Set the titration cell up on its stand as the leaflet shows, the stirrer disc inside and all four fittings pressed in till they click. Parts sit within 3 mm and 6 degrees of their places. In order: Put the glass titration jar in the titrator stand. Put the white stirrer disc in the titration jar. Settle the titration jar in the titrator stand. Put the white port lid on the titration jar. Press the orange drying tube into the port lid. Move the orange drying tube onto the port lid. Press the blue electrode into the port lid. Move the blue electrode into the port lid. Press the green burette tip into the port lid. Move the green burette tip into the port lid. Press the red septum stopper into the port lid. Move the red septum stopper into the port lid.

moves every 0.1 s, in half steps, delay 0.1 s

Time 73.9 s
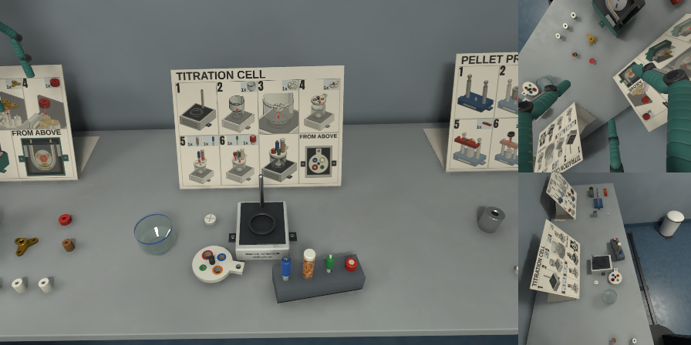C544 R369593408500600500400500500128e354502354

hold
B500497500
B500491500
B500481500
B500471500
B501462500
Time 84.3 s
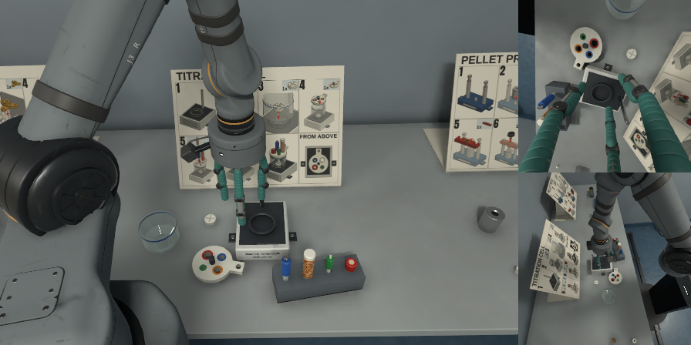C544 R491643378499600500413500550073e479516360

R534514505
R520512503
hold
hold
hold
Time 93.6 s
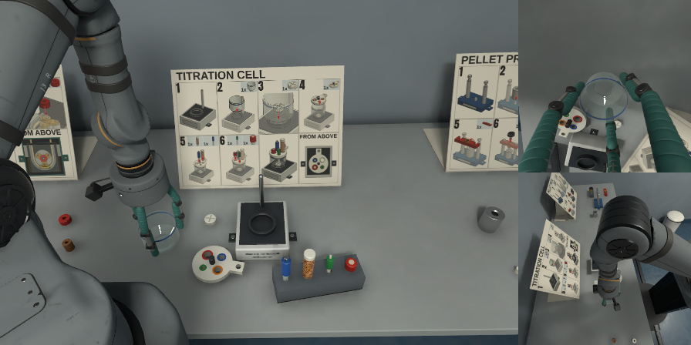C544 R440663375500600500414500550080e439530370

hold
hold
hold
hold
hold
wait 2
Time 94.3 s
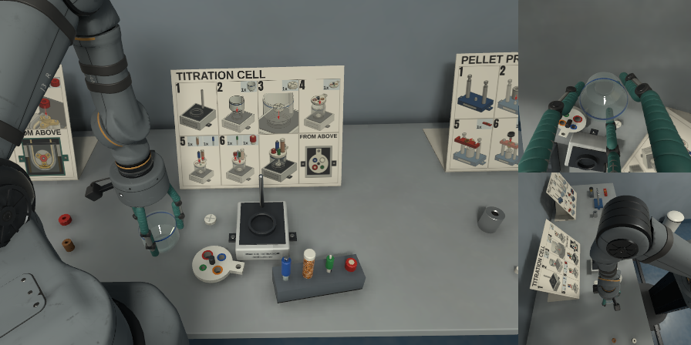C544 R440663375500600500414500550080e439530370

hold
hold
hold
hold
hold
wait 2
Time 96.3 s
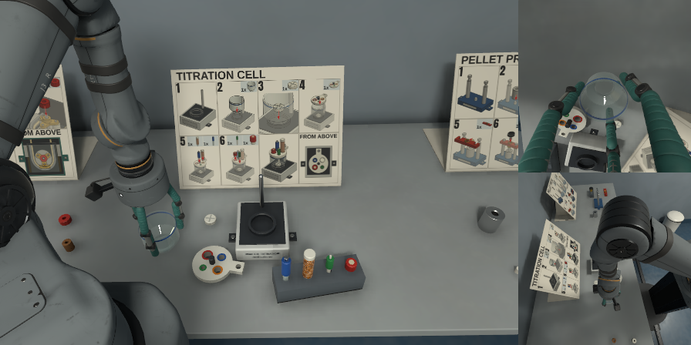C544 R440663375500600500414500550080e439530370

hold
hold
hold
hold
hold
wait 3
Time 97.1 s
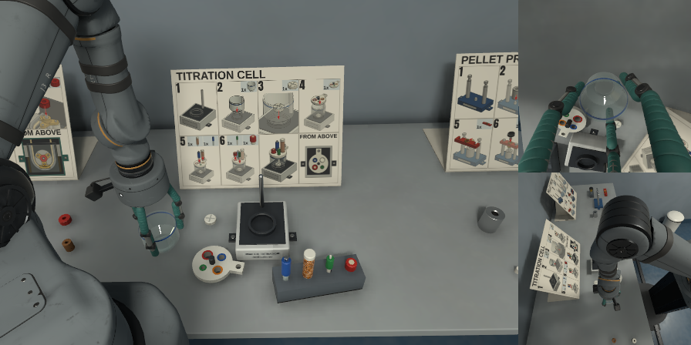C544 R440663375500600500414500550080e439530370

hold
hold
hold
hold
hold
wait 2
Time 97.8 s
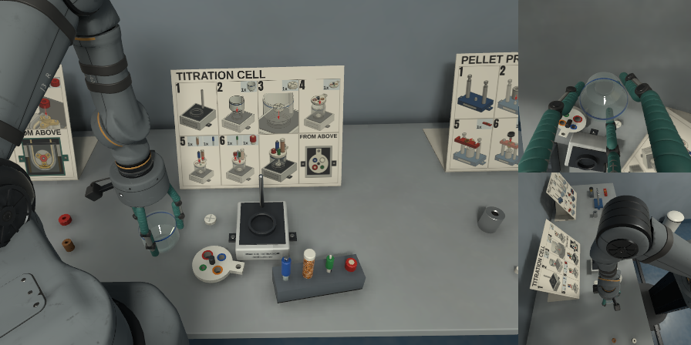C544 R440663375500600500414500550080e439530370

hold
hold
hold
hold
hold
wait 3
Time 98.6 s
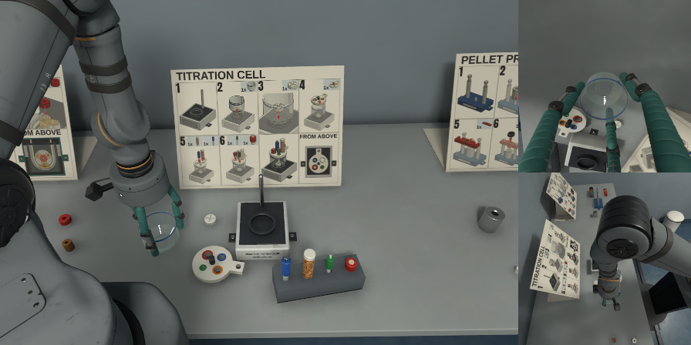C544 R440663375500600500414500550080e439530370

hold
hold
hold
hold
hold
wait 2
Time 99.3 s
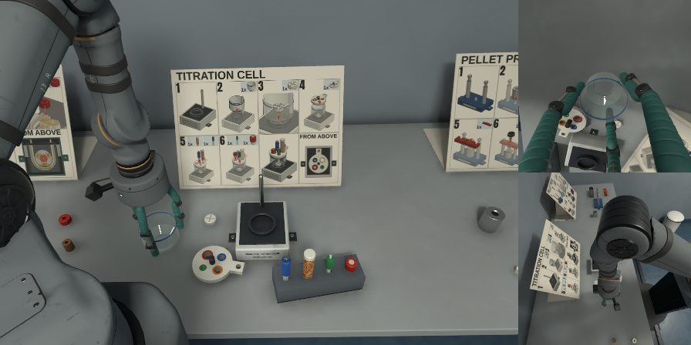C544 R440663375500600500414500550080e439530370

hold
hold
hold
hold
hold
hold
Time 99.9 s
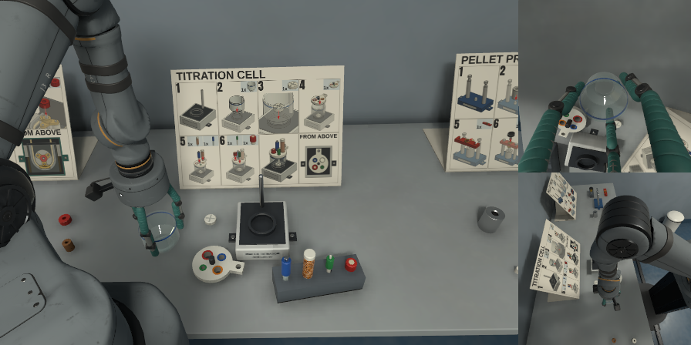C544 R440663375500600500414500550080e439530370

hold
hold
hold
hold
hold
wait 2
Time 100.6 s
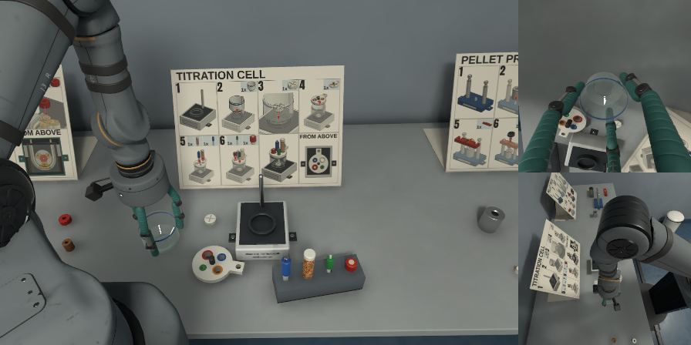C544 R440663375500600500414500550080e439530370

hold
hold
hold
hold
hold
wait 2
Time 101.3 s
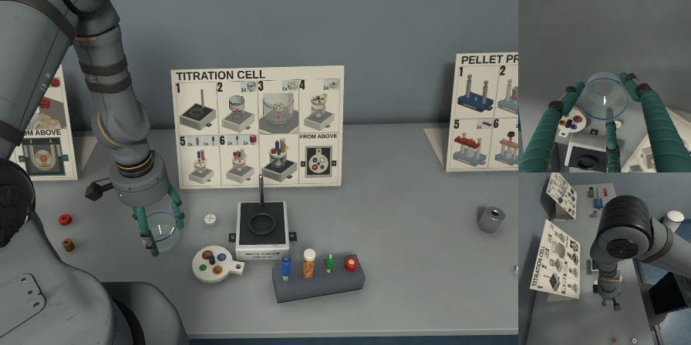C544 R440663375500600500414500550080e439530370

hold
hold
hold
hold
hold
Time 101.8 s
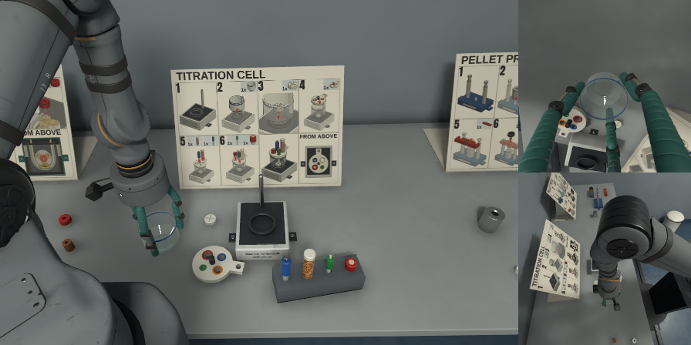C544 R440663375500600500414500550080e439530370

hold
hold
hold
hold
hold
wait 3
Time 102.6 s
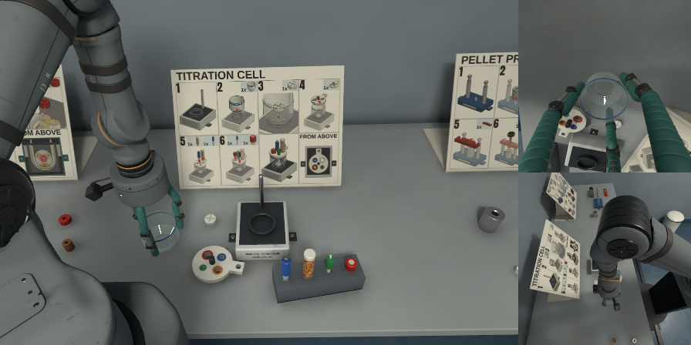C544 R440663375500600500414500550080e439530370

hold
hold
hold
hold
hold
hold
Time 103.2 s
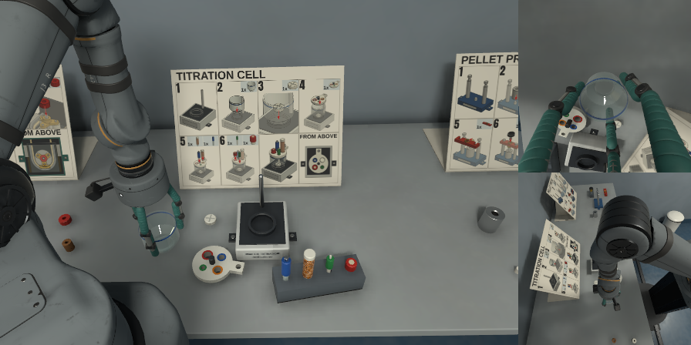C544 R440663375500600500414500550080e439530370

hold
hold
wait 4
R500500500500500500514
R500500500500500500509
hold
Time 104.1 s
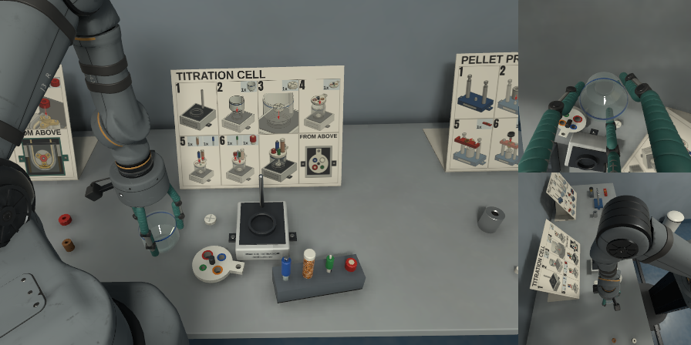C544 R440663375500600500414500550080e439530370

hold
hold
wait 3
R502500499
R505502497
hold
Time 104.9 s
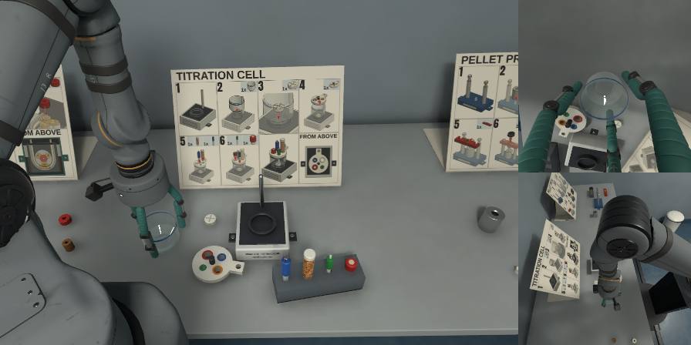C544 R441663374500600500414500550089e439530370

hold
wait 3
R500500500500500500475
hold
hold
hold
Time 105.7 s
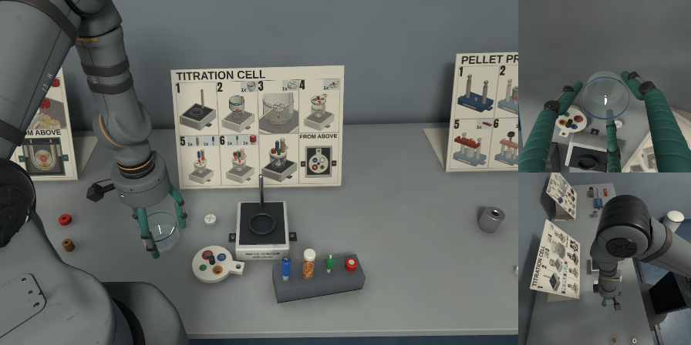C544 R441663374500600500414500550085e440531370

hold
hold
hold
hold
hold
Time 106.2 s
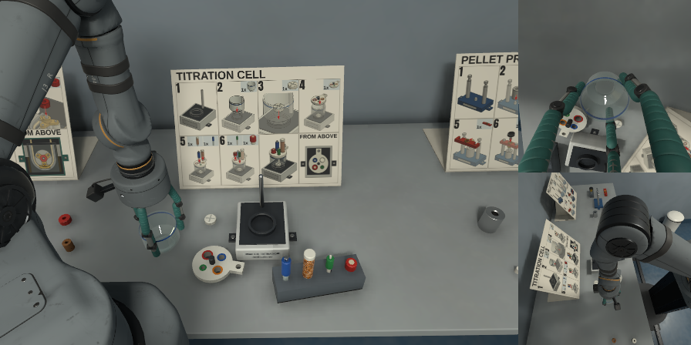C544 R441663374500600500414500550078e440531370

hold
R499496502
R499494502
R500488500
R501482498
R500484500
